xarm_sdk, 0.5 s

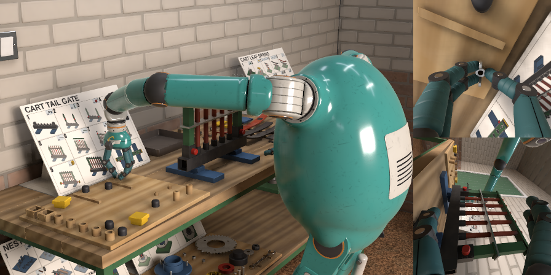R 287 -174 961, 23 95 21, -23 -16 96, 126, tips 0 -75 146, 12 74 147, -12 74 147. L 595 280 879, 0 0 -100, 93 35 0, 6, tips 0 12 145, 12 -11 146, -12 -11 146. Base. Camera -721 1568 1523, 58 -77 -28, -80 -60 -1
right.set_servo_cartesian([287.1, -173.8, 961.5, 77.7, 10.8, 164.0])
right.set_gripper_position(850)
right.move_thumb(0.0, -75.0, 145.6)
right.move_index(11.5, 73.7, 146.7)
right.move_middle(-11.5, 73.7, 146.7)
left.set_servo_cartesian([594.9, 279.6, 878.6, -179.9, 0.1, 110.8])
left.set_gripper_position(38)
left.move_thumb(0.0, 12.1, 144.9)
left.move_index(11.5, -10.8, 146.3)
left.move_middle(-11.5, -10.6, 146.3)
base.move(0.0, 0.0, 0.0)

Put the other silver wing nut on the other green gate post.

right.set_servo_cartesian([287.2, -173.8, 961.6, 77.6, 10.8, 164.0])
right.move_thumb(0.0, -74.9, 145.6)
right.move_index(11.5, 73.6, 146.8)
right.move_middle(-11.5, 73.6, 146.8)
left.set_servo_cartesian([595.4, 278.9, 889.6, -180.0, 0.1, 110.8])
left.set_gripper_position(0)
left.move_thumb(0.0, 3.0, 140.8)
left.move_index(11.5, -3.9, 143.8)
left.move_middle(-11.5, -3.6, 143.3)
